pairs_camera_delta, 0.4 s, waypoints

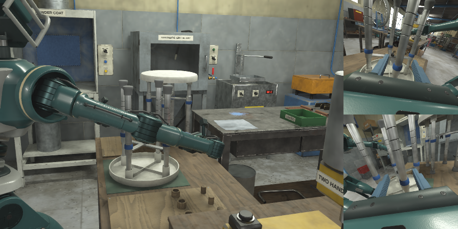R 15 87 1277, -70 -19 69, 72 -16 68, 62. L -261 34 1465, 70 19 -69, -72 16 -68, 62. Base. Camera 607, 2 -97 -25

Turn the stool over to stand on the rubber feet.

R: position x=-1 y=+21 z=+6 | L: position x=-1 y=+21 z=+5 rotation rx=+0.0 ry=-0.2 rz=+0.1 | base forward=+0 left=+0 turn_left=+0.0
